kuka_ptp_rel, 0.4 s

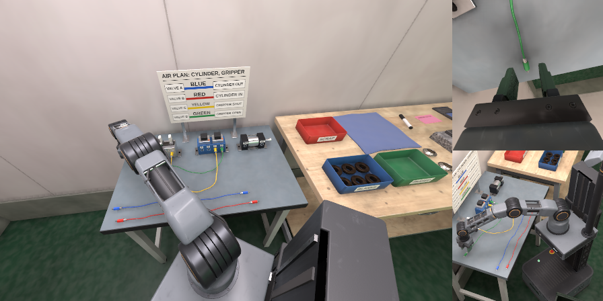R joints 24 65 50 4 63 -51, 640 -241 64, 7 4 -100, -43 90 0, 40. Torso joints 512. Base. Head -65 46. Camera -26 93 722, 29 -63 -72, -91 -42 0

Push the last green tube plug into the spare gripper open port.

PTP_REL {A1 0.28, A2 4.51, A3 -2.87, A4 0.06, A5 -1.62, A6 -0.45}
GRIP(27.5)
